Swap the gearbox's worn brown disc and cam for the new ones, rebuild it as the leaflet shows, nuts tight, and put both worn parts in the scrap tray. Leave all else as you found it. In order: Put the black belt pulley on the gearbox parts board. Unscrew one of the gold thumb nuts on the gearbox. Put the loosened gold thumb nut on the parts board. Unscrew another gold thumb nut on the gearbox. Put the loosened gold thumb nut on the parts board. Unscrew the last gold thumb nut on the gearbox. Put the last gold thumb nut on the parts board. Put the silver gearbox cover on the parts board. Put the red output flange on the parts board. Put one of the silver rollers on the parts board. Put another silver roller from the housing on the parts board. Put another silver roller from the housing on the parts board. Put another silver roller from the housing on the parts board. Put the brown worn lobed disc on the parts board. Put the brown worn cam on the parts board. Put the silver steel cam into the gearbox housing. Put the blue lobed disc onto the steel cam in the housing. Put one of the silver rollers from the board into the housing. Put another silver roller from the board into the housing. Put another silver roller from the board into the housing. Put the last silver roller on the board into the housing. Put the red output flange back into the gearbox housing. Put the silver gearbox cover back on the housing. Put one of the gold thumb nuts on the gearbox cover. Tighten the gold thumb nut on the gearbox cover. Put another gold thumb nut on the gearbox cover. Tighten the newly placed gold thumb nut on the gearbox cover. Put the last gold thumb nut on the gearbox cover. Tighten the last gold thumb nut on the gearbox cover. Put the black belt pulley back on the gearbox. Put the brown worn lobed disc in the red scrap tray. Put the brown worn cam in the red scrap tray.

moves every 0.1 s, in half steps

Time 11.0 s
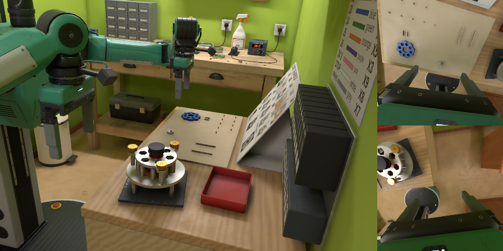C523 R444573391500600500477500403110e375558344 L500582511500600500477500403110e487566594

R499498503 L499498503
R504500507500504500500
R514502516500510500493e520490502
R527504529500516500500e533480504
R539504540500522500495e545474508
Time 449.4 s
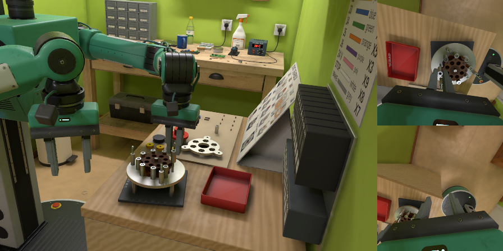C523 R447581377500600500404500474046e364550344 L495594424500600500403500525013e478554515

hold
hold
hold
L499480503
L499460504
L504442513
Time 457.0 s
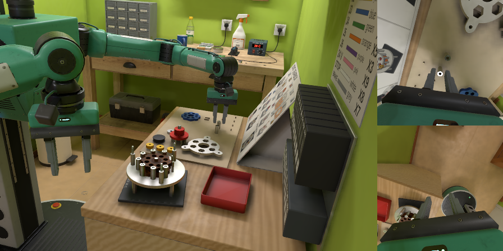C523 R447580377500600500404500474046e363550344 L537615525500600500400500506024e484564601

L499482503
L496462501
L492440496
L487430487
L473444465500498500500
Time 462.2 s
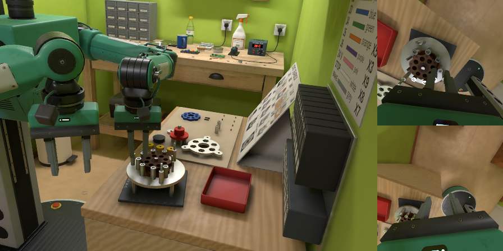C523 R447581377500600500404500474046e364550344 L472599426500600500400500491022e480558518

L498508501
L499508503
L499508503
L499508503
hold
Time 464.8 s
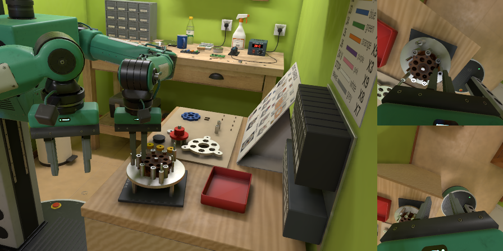C523 R447581377500600500404500474046e364550344 L472600426500600500400500491013e480558518

L499488503498500501497
L499488503498500501497
L499486503500500500497
L499486503500500500497
L499486503500500500497
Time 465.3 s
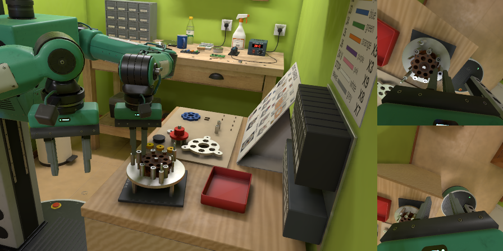C523 R447581377500600500404500474046e364550344 L472597426500600500400500491013e480557518

L497486503500500500497
L497486503500500500497
L499486503500500500497
L498488501500500500497
L498494501500500500497
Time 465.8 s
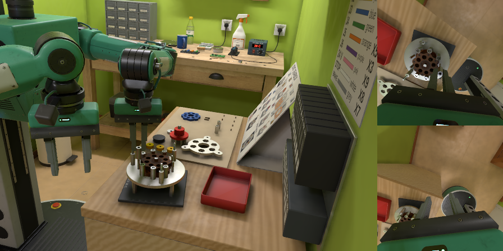C523 R447581377500600500404500474046e364550344 L472594426500600500400500491013e480555518

L499498503500500500497
L499498503500500500497
L499498503500500500497
L499490503500500500497
L499474503500500500497
L500454506499502498497
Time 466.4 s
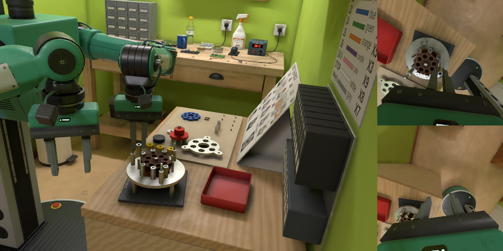C523 R447581377500600500404500474046e364550344 L472591426500600500400500491013e479554517

L508440518499502498506
L520446535e516426537
Re502500499 L534470558
L543490572
L544504576501502502500
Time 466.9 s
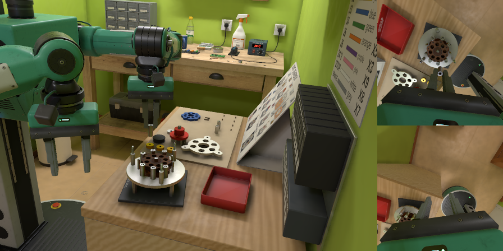C523 R447581377500600500404500474046e364550344 L480582439500600500400500492013e484544528

L546500575
L544500576e522504571
Re502502499 L544500576
L544502576500502500500
L544506576e513508570
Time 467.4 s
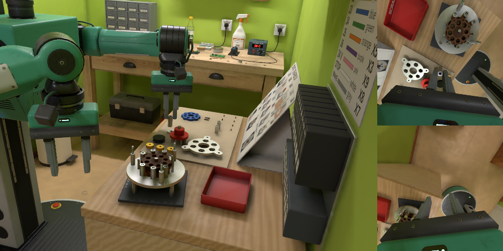C523 R447581377500600500404500474046e363550344 L493584458500600500400500493013e490547547

Re504500501 L544502574
L544502574500502500500
L546504573
L548496573
L544502576
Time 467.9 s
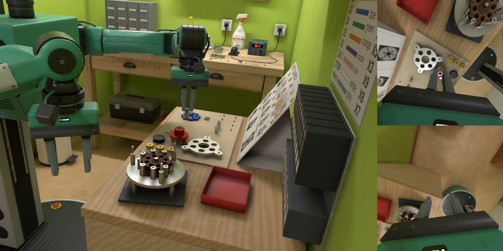C523 R447580377500600500404500474046e364550344 L504584475500600500400500494013e492549565

L544502574500502500500
L546502573
L546502573
L546502575
L544502576502502499500
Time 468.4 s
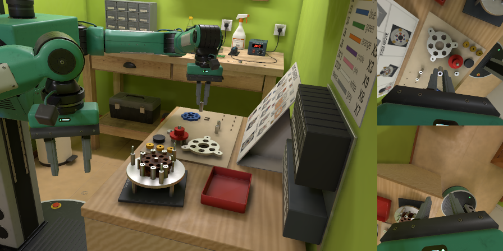C523 R447581377500600500404500474046e363550344 L518585496500600500400500495013e490551581

L544502576
L544504574
L546502573
L546504573499502498500
L544508574
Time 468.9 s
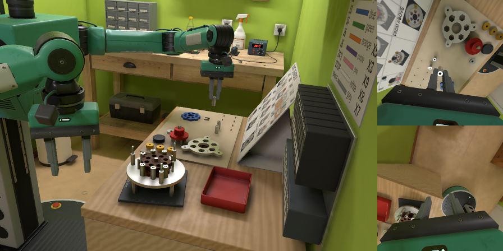C523 R447581377500600500404500474046e363550344 L530587515500600500400500497013e487552594

L539518573
L534528571500500500500
L531540568
L530546564
L525548555
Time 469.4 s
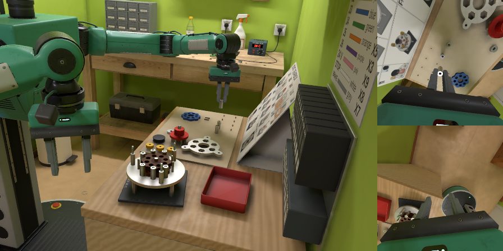C523 R447580377500600500404500474046e363550344 L538595531500600500400500497013e483557605

L514552535
L506548517
L500538506e499490504
L499522503
L498506501
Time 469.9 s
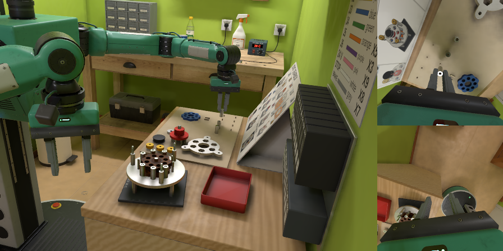C523 R447580377500600500404500474046e364550344 L541607536500600500400500497013e482558608

hold
hold
hold
hold
hold
hold
L498500501
hold
L498498501
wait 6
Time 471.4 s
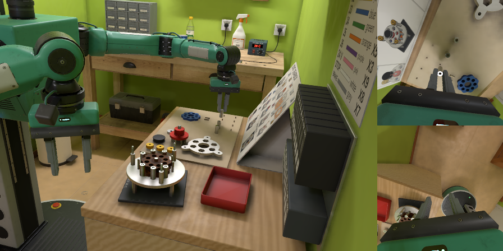C523 R447580377500600500404500474046e364550344 L541607536500600500400500497013e482558608

L499506503
L499512503
L499516503
L499514503
L499514503
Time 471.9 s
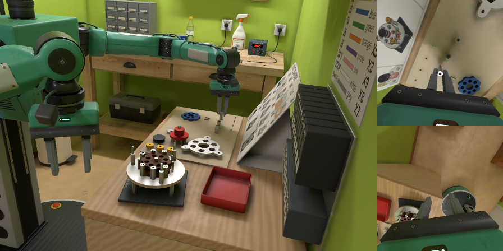C523 R447580377500600500404500474046e364550344 L541610536500600500400500497013e482560608

L498514501
L498508501
hold
hold
L499498503
L499502503
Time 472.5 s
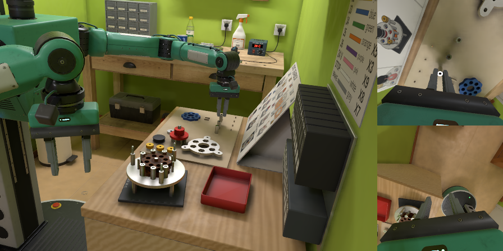C523 R447580377500600500404500474046e364550344 L541612536500600500400500497013e482561608

L499504503
L498506501
L498506501
L498506501
L499504503
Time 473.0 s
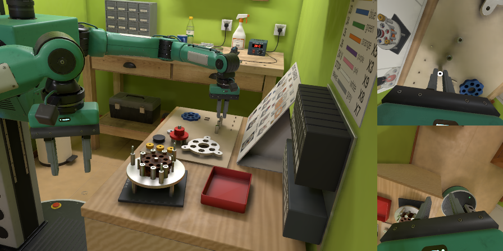C523 R447580377500600500404500474046e364550344 L541614536500600500400500497013e481561608

L499504503
L499506503
L498506501
L498498501
hold
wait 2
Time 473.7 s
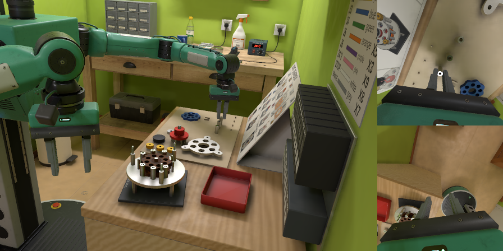C523 R447581377500600500404500474046e364550344 L541615536500600500400500497013e481562608

hold
hold
L499498503500500500514
L499498503500500500511
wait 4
L498480501
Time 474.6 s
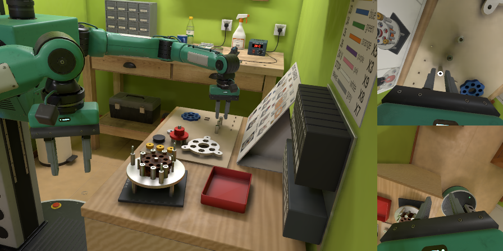C523 R447580377500600500404500474046e364550344 L541615536500600500400500497024e481562608

L497460499
L494440494
L488432483500504500500
L472446461500508500500
L458468443500512500500
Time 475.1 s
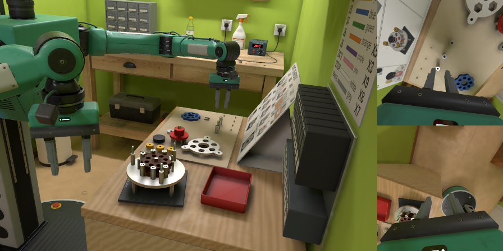C523 R447580377500600500404500474046e363550344 L539602533500600500400500499024e483557606

L452482432500514500500
L451484430498514501500
L451484430498514501500
L451484430500514500500
L451484428500514500500
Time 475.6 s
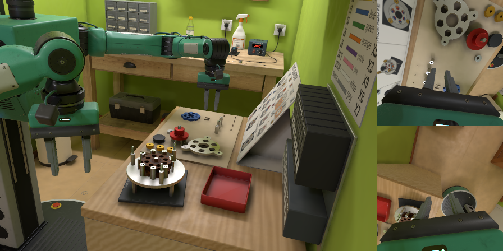C523 R447580377500600500404500474046e364550344 L526597513500600500401500513024e487557596

L453484429500514500500
L454484431500514500500
L454484431500512500500
L452484432498512501500
L451484430498514501500
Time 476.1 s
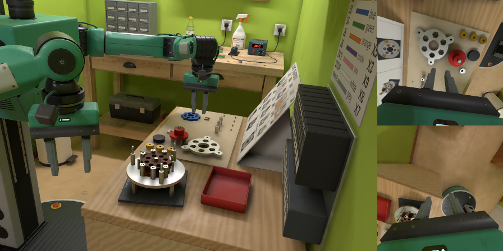C523 R447581377500600500404500474046e364550344 L513593494500600500403500524024e490556582

L451486430500514500500
L454486431500514500500
L454484431500514500500
L454484433498514501500
L452484434498514501500
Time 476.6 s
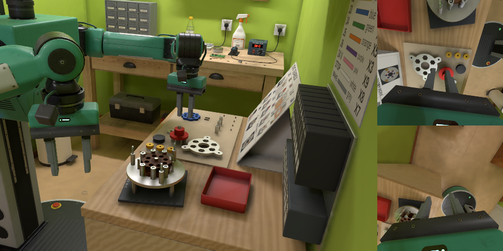C523 R447581377500600500404500474046e364550344 L501590475500600500407500537024e492554565

L452484434500514500500
L452486432500512500500
L451488430500512500500
L451492430500512500500
L452494432497512499500
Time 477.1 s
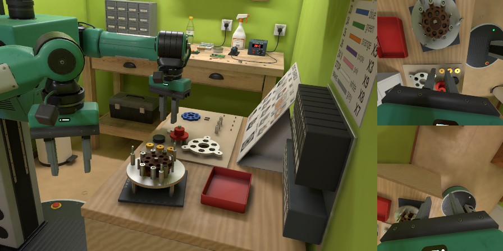C523 R447581377500600500404500474046e364550344 L489587456500600501412499548024e490552546

L450498432497510499500
L449498431500510500500
L451500430500510500500
L455506435498510501503
L468524456498508501500
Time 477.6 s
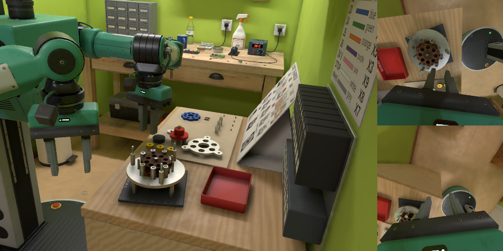C523 R447581377500600500404500474046e364550344 L476587437500600500417500556025e485552528

L482542479499504498497
L494542496
L496530501
L498514501498500501500
hold
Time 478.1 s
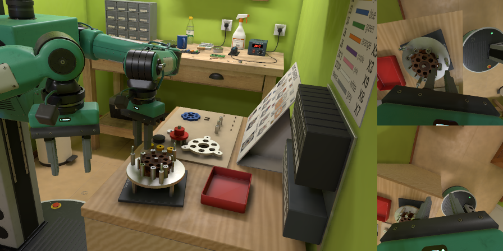C523 R447580377500600500404500474046e364550344 L474596434500600500418500557022e483557525

hold
hold
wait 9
L499502503
L499506503
L499510503
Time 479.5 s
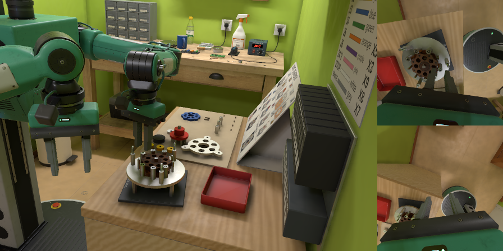C523 R447581377500600500404500474046e364550344 L474597434500600500418500557022e483557526

L499510503
L499510503
L499510503
L499510503
L499510503
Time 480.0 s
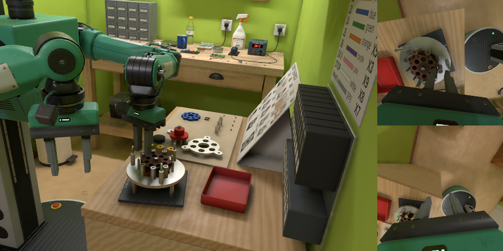C523 R447581377500600500404500474046e364550344 L474600434500600500418500557022e483559526

L498510501
L498508501
L498504501
L499500503
hold
hold
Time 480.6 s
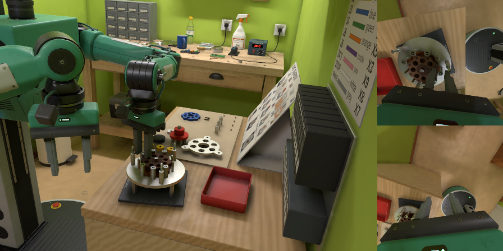C523 R447581377500600500404500474046e364550344 L474602434500600500418500557022e483560526

hold
L499498503500500500496
hold
L499498503500500500496
hold
L499498503500500500496
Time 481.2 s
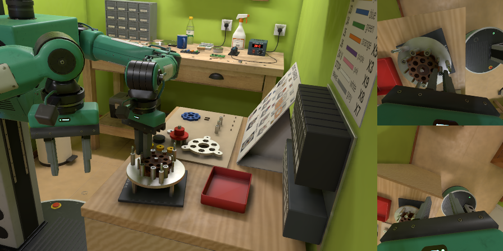C523 R447581377500600500404500474046e364550344 L474602434500600500418500557014e483560526

hold
L499498503500500500497
hold
L499498503500500500497
L499498503500500500497
L499498503500500500497
L498498501500500500497
L498498501500500500497
L499498503500500500497
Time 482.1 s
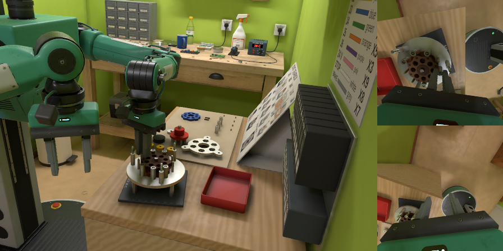C523 R447581377500600500404500474046e364550344 L474602434500600500418499557013e483560526

L499494503499500498497
L499490503499500498497
L499486503500500500497
L499486503498500501497
L499486503498500501497
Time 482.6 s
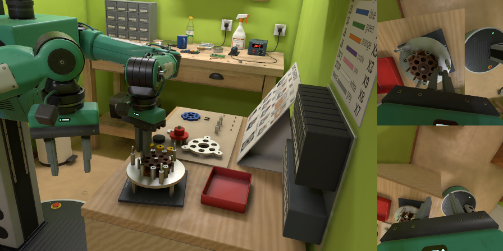C523 R447581377500600500404500474046e364550344 L474600434500600500418500557012e483559526

L499488503
L499488503
L499486503
L499486503
L497488503
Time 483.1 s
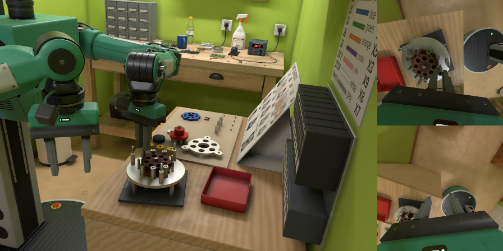C523 R447581377500600500404500474046e364550344 L474597434500600500418500557012e483558526

L497488503
L499486503
L499486503
L499486503
L499490503500500500497
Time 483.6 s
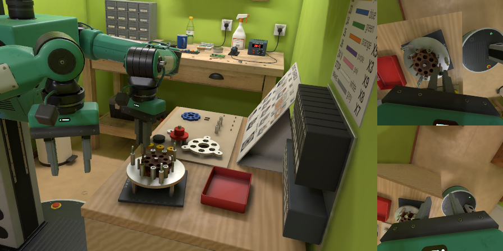C523 R447581377500600500404500474046e364550344 L474594434500600500418500557012e483556525

hold
hold
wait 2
L499480503
L499460504
L507444515500498500500
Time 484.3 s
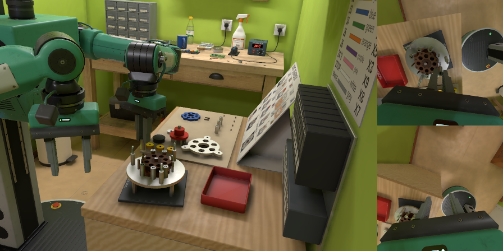C523 R447581377500600500404500474046e364550344 L475590434500600500418500557012e483554525

L516440528500496500500
L529458549499492498500
L539486567500490500500
L544500576500490500500
L545502578500490500500e522444583
